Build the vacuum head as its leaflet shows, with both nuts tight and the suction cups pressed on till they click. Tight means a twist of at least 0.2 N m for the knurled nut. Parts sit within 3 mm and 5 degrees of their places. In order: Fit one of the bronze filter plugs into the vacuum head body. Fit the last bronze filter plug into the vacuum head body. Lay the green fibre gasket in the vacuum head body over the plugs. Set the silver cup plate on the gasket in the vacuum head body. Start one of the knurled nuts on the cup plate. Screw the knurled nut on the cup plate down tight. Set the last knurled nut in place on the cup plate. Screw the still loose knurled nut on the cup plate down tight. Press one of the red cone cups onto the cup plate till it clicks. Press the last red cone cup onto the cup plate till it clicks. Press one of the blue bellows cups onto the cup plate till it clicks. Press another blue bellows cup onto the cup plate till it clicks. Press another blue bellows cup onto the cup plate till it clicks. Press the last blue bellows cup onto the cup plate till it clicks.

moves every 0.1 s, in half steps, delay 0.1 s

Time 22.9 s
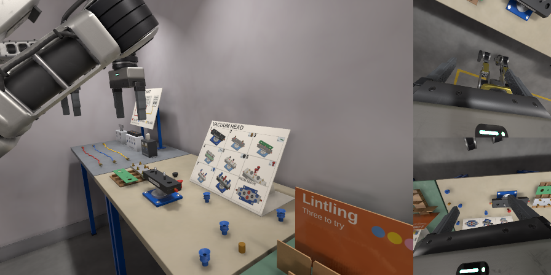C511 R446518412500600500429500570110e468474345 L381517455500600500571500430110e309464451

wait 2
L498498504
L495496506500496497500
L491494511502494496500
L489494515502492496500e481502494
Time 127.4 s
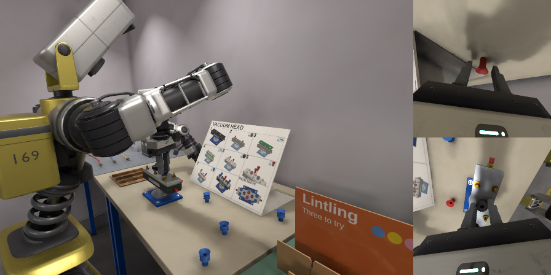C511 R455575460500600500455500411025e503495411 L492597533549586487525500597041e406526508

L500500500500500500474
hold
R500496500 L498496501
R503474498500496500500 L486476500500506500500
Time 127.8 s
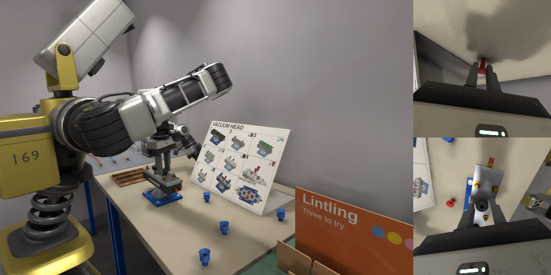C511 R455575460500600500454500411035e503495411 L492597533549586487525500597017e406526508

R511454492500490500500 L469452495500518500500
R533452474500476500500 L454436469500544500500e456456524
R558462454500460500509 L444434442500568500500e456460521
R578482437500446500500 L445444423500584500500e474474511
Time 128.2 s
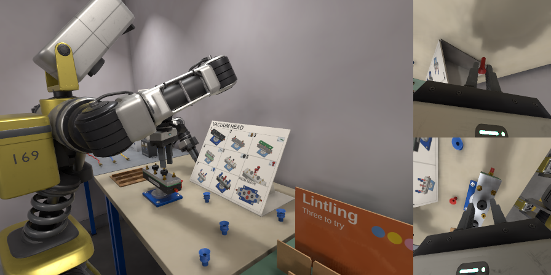C511 R461566456500600500467500406036e506492406 L484587529545587477547499588017e399520512

R588500430500434500500 L451456414498594501500e497484500
R591512428500426500500 L456466414498596501500e515488494
R591514425499420498500 L458470414498598501500
R590512426499414498500 L458470417498598501500
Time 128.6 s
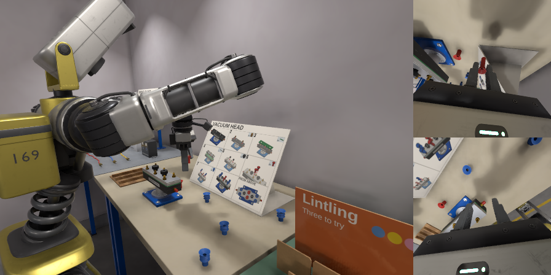C511 R480566440500600501517501401044e518495384 L474577511520587454592499538017e396515513

R591512428499408498500 L458470417500596503500
R589514429500406500500e505526393 L458470414501596502500e533478481
R588514430500408500500 L456468411500596500500e530474484
R588512430499408498500 L454466408498592501500e529470482
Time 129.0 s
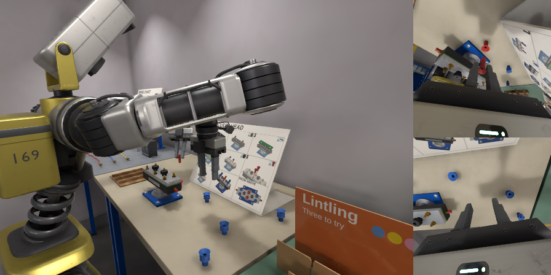C511 R500569424499600501576501435044e522501359 L465571493484587453594500467017e402511510

R588512430499406498500 L453468406498584501500
R592514432499408498500 L457476415500562503500
R595516440499410498500 L466486431500540503500
R596522459500416500500 L480502458498520501500
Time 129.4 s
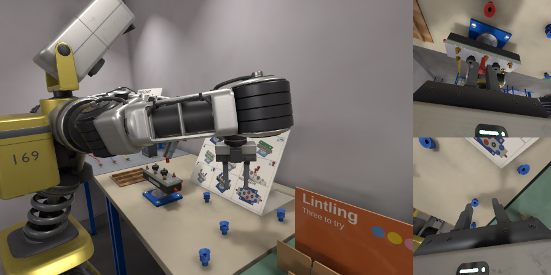C511 R520572409500600500600500498044e518508339 L455564474462587469564500423017e406506507

R597526480500426500500 L490516480
R582526505499440498500e510498525 L498514494
R563524524499454498500e516492543 L500506500
R556528537502460499500
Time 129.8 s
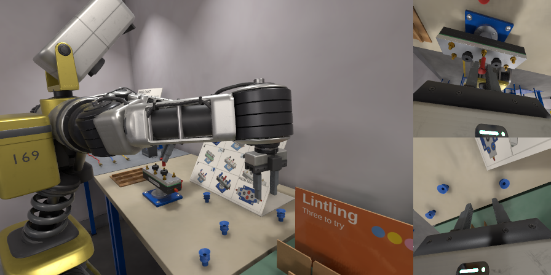C511 R539577407500600500588501547044e518511337 L453566470460587470559500419017e407506507

R553536541502462499500
R548546537502466499500
R538552532502474499500
R521546519499486498500
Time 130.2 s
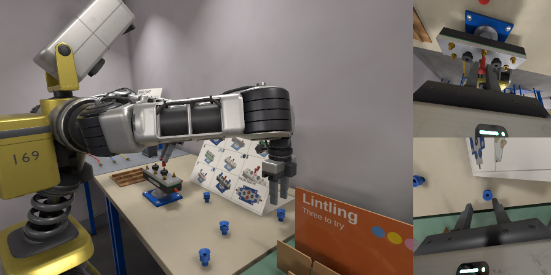C511 R550586414499600500573500568044e522512349 L453567470460587470559500419017e407506507

R507534507
R501518502
R498504501502500499500
hold
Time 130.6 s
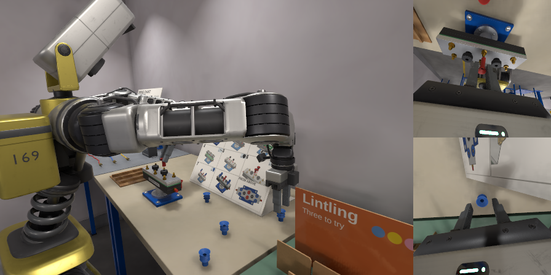C511 R552592416500600499570500571044e523515354 L453567470460587470559500420017e407506507

hold
L499504498
L497508500502500499500
L497514500
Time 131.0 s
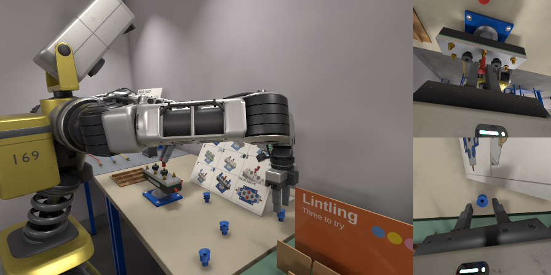C511 R552592416500600500570500571044e523515354 L453567470460587470559500419017e407507507

L500518500
L502520499
L500522500
L500526500
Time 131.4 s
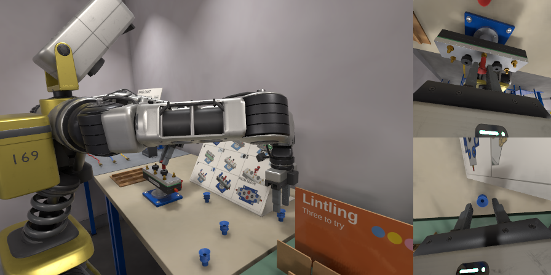C511 R551592416500600500570500571044e523515354 L453569470460587471559500419020e407508507

R501502502 L499526498e500504500
hold
hold
L499508498
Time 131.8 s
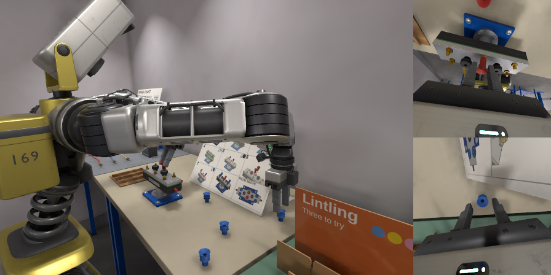C511 R551592416500600500570500571044e523515354 L453571470460587471559500419024e408508506

L499496498
L499494498
hold
hold
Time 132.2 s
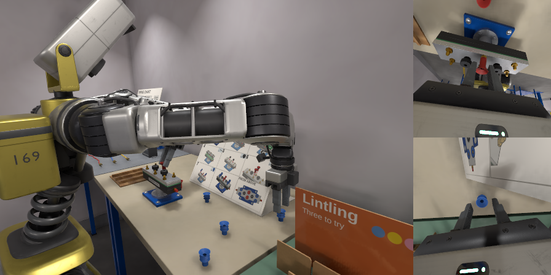C511 R552592416500600500570500571044e523515354 L453571470460587471559500420025e407508507

hold
L499494498498500501510
hold
hold
hold
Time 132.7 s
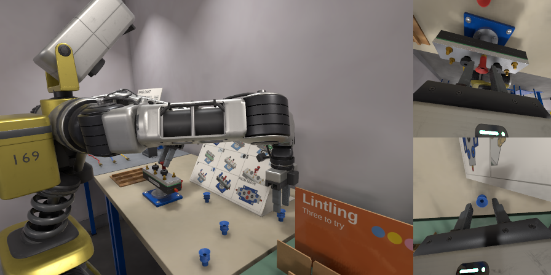C511 R552592416500600500570500571044e523515354 L453570470460587471559500420036e407507507

L504498502
L513480511500502497500
L522464521502502496500
L530474532505504494500
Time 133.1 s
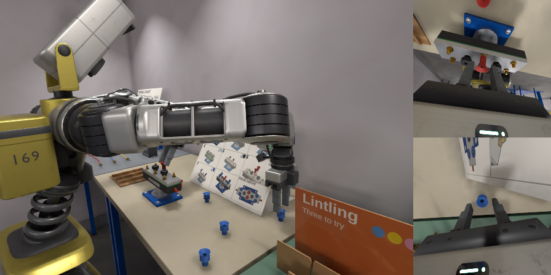C511 R552592416500600500570500571044e523515354 L454568471460587471559500419036e407507506

L536498540507504490509
L531526540508506487500
L522546534510508486500
L517562534511508485500e498516504
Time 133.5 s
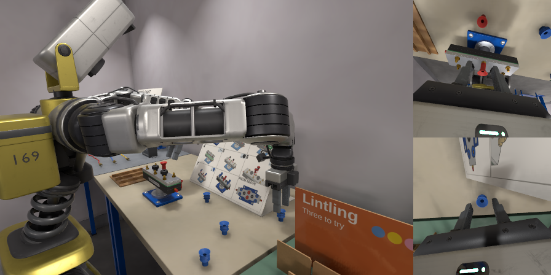C511 R552592416500600500570500571044e523515354 L461567479466591476556499417045e409506505

L517574534512508482500e495520506
L515576531510506486500e496528505
L511572522507504490500e500532503
L507556510e500526500
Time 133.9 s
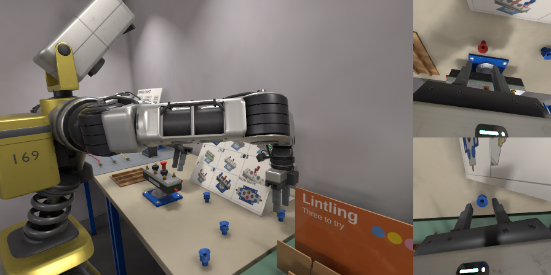C511 R552592416500600500570500571044e523514354 L464582486475596485552500414045e409511506

L502538503e502518499
L501518502
hold
hold
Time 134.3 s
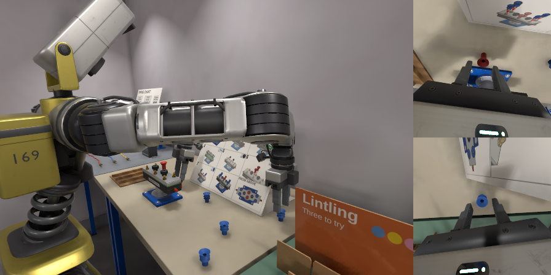C511 R552592416500600500570500571044e523514354 L465591487477596487551500414045e410516506

hold
L500500500
hold
L500504500
L500512497
L500522497
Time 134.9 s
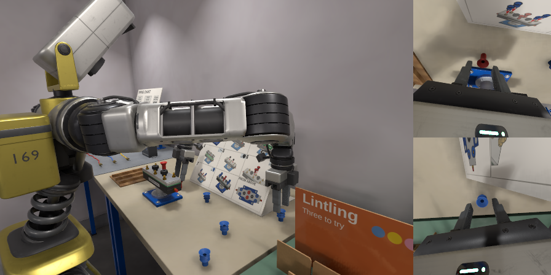C511 R552592416500600500570500571044e523514354 L465592487477597487551500414045e410516506

L500530500
L501526502
L500514500
hold
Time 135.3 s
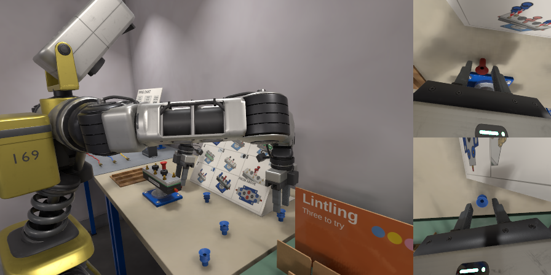C511 R552592416500600500570500571044e523514354 L465598487477596487551500414045e411519505

hold
hold
L500500500499500498460
L500500500499500498460
L500500500500500500461
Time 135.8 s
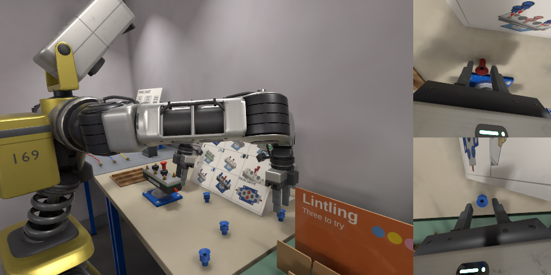C511 R552592416500600500570500571044e523514354 L465598487478597486551500414026e411520505

hold
L500486500
L500458500
L500428500e493458505
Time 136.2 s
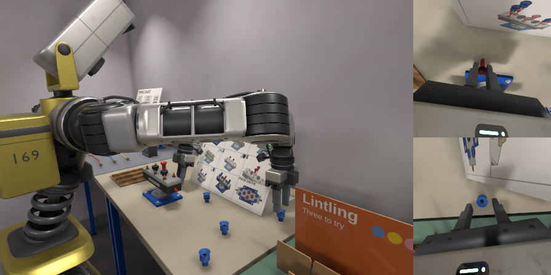C511 R552592416500600500570500571044e523514354 L465595487478597487551500414017e410519505

L500404500500496500500e486442505
L499388498500494500500
L495384493500494500500
L483394483500494500500
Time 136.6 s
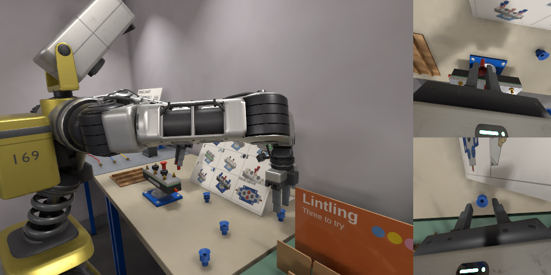C511 R552592416500600500570500571044e523515354 L465573487479597486553500415017e408508507

L467412464500494503500e472448503
L459440453500496503500
L458470451500496500500
L455492451
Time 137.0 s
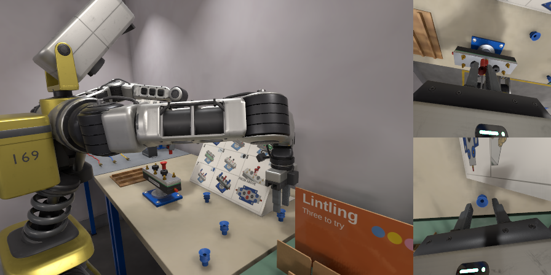C511 R552592416500600500570500571044e523515354 L458557479479597486557500418017e402497507

L451504444498496501500
L453520445498496501500e483498507
L460540455e493508505
L474546470e496512505
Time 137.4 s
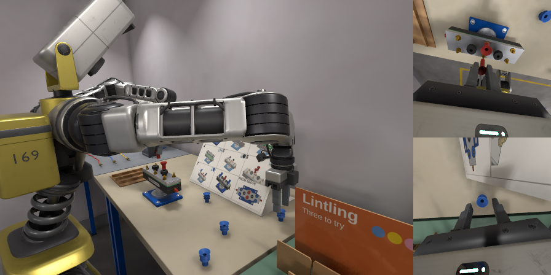C511 R552592416500600500570500571044e523514354 L448559467480597485559500419017e397496509

L488540487
L498526497
hold
L500502500
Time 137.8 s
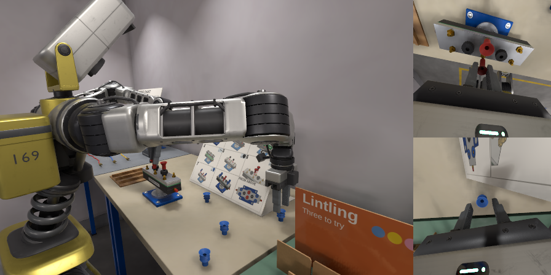C511 R552592416500600500570500571044e523515354 L445567464479597485559500419020e397499510

hold
hold
hold
hold
R498508501 L500504500498498501500
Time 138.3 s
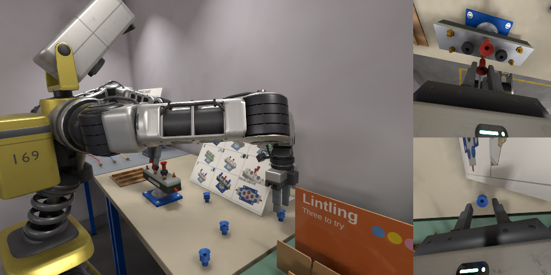C511 R552592416500600500570500571044e523515354 L445567464479597485559500419025e397499510

R498516501 L501508502498498504500
R498524501 L501514502498500504500
R500528500 L500518500
R500520500 L500520500
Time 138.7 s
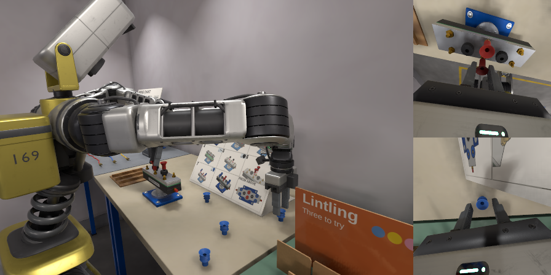C511 R551595416500600500570500571044e523516354 L445568465478596483559500420025e397500510

L500520500
L500518500
L500518500
hold
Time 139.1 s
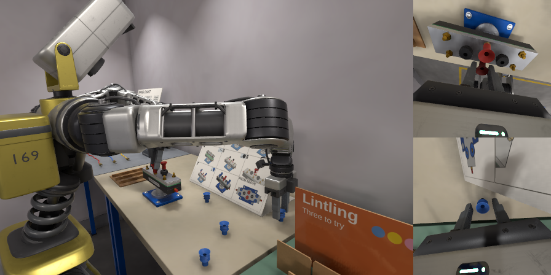C511 R551598416500600500570500571044e523517355 L446571464478596483559500419026e398502510

hold
L500506500
L500496500
L500494500
hold
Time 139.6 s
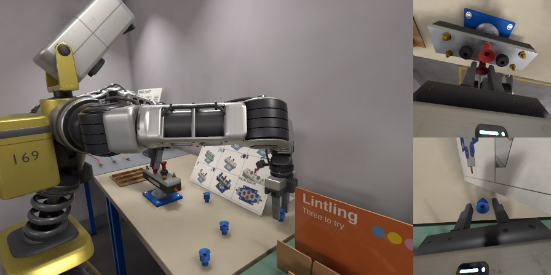C511 R551598416500600500570500571044e523517355 L445571464478596483559500419026e398502510

R500498500 L500494500
hold
R500500500500500500460 L500494500500500500510
R500500500500500500460
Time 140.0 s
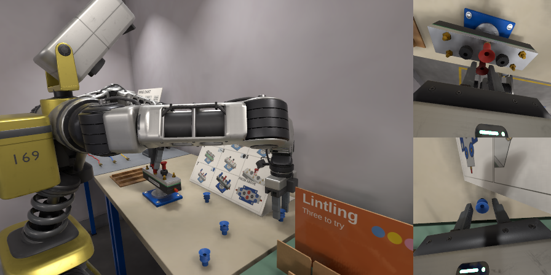C511 R551598416500600500570500571044e523517355 L445571464478596483559500419026e398502510

R500500500500500500464
R500502500
R500498500 L500498500
R494480499 L498474501502500499500
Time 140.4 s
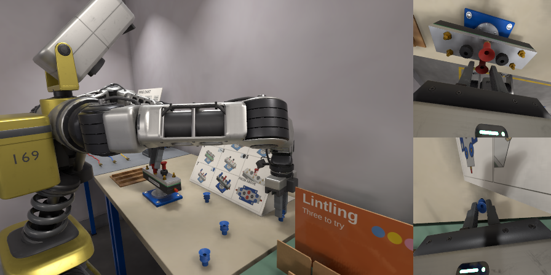C511 R551598416500600500570500571018e523517355 L446570464478596483559499419036e397501510

R490460500503498500500 L498452504503502498500
R477452499504494502500 L488450518504502495500
R464458501504488502500 L479462539506504491508
R450464506501484502500e494480482 L464486567510506486500e422486519
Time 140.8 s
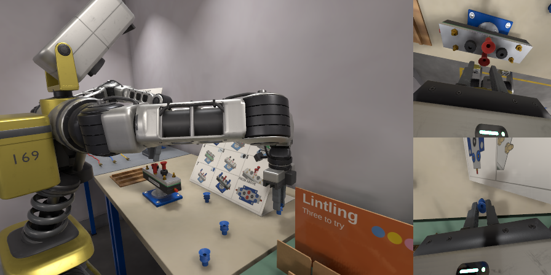C511 R549591416500600502569499573017e522514352 L444562466480597485558500419036e394497511

R440466513501478502500 L452508588513508481500
R423464523501468502500 L448518596515510480500
R408464529500462503500 L449522593513508481500
R398466536498456501500 L456524580510506486500
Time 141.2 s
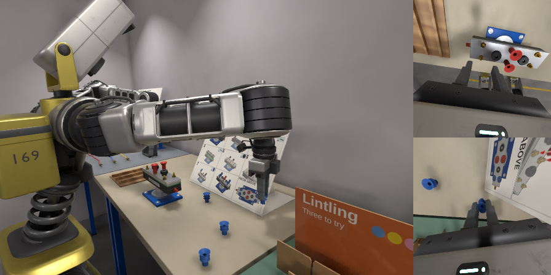C511 R535583419498600503555498584017e521511349 L435562484493600495554500416044e373498515

R391468541500452500500 L466528563506504491500
R391470543500450500500e504476551 L481530536
R391470543498450501500e504474564 L492528513
R389472545497450500500e500472576 L500516503
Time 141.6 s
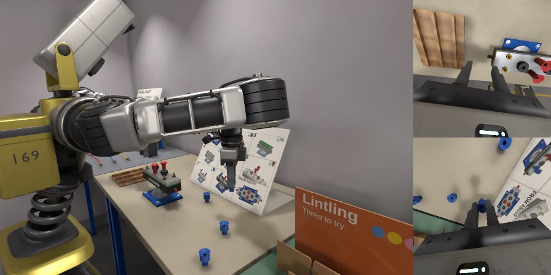C511 R512575427498600502522499598017e522507356 L428568497501600499551499414044e358504515

R389472545499450498500
R388472546500450500500 L500502500
R390474546500450500500 L500500500
R394478544500452500500
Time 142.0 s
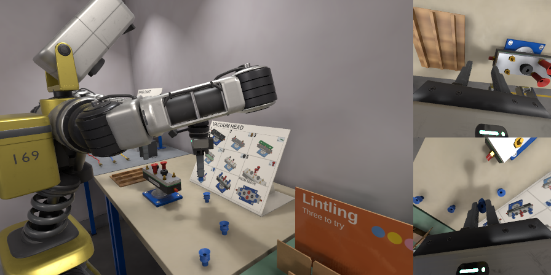C511 R487569437499600500484500599017e521501375 L427570498500600500551500414044e358505516

R397480541502454499500e466478593
R406488537500458500500e463482586
R423494533501466502500
R449508522501478502500
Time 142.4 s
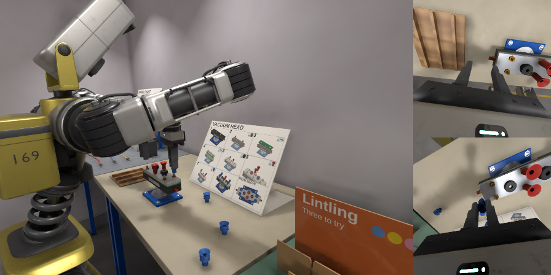C511 R465565446500600499451501587017e514497395 L427570498500600500551500414044e358505515

R474516511502488499500
R491512504500494500500
R498504501
hold
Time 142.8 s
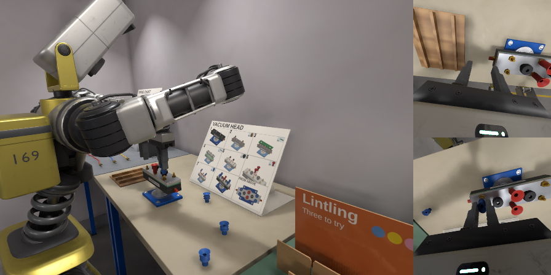C511 R457567449500600500441500580017e510498403 L427570498500600500551500414044e358505515

hold
hold
R502504499
R502508499
R502514499500500503500
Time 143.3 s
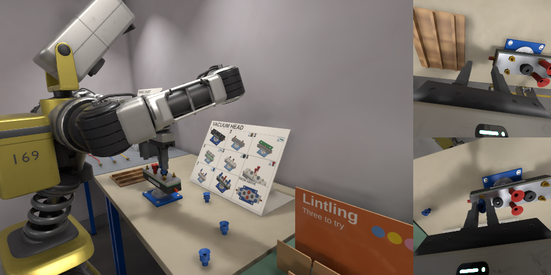C511 R458567449500600500441500580017e511498403 L427570498500600500551500414044e358505516

R500518500
R500520500
R502524499
R502528499
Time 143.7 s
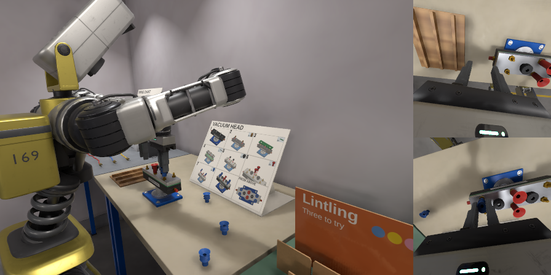C511 R458569449499600500441499580018e511500402 L427570498500600500551500414044e358505516

R502528499
R502520499
R502518499
R502508499
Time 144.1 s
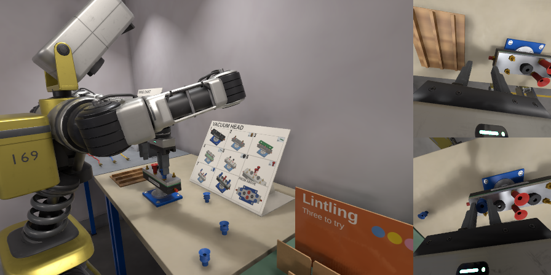C511 R458571449499600500441499580024e511501403 L427570497500600500551500414044e358505516

R502498499
R502496499
R503494500499500498500
hold
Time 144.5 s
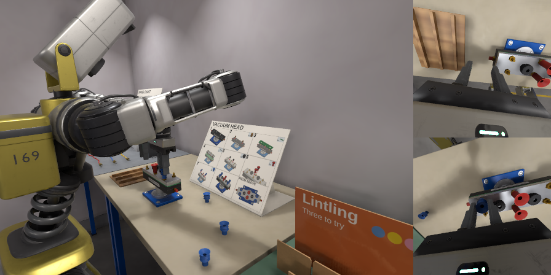C511 R458571449499600500441499580025e511501403 L427570498500600500551500414044e358505516

hold
R503494500499500498510
hold
hold
R500500500
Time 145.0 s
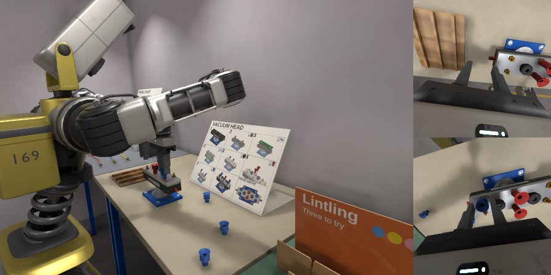C511 R458570449499600499441500581036e511501403 L428570498500600500551500414044e358505516

R499498498 L502498499
R500478497 L508484494e513484498
R505458489500500503500 L521470485
R514458465496502505500 L552470466
R527472441495502506509 L581478448
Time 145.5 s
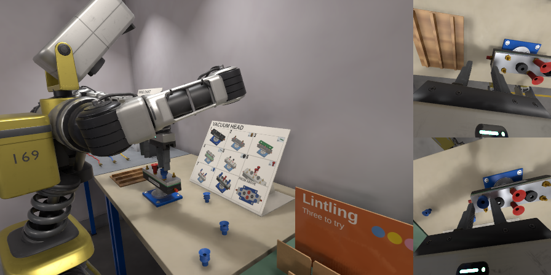C511 R458566448499600499441500581036e512498401 L430567496500600500551500414044e361502515

R538496422493502510500e537504414 L597484436
R543516405490504514500e539518396 L601486431
R544526400489504515500 L601488431
R542530401487504516500 L601488431e613486459
